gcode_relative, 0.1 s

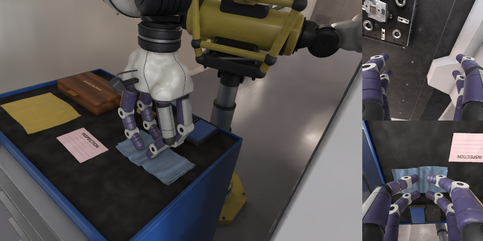R 821 -16 41, 0 0 -100, -30 -95 0, 19, tips 30 -24 233, 29 21 232, -29 21 233, -29 -21 233. L 517 868 134, 0 0 -100, 0 -100 0, 202, tips 29 117 235, 29 -117 234, -29 -117 234, -29 117 234. Camera 1250 206 417, -79 -29 -54, -40 91 10

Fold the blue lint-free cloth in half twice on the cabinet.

T1 G91 G1 X0.0 Y0.0 Z0.0 A0.0 B0.0 C0.0 S14.5
T1 M100 (thumb) 0.0 1.0 -0.5
T1 M100 (index) 0.0 -1.4 0.7
T1 M100 (middle) 0.0 -1.4 0.7
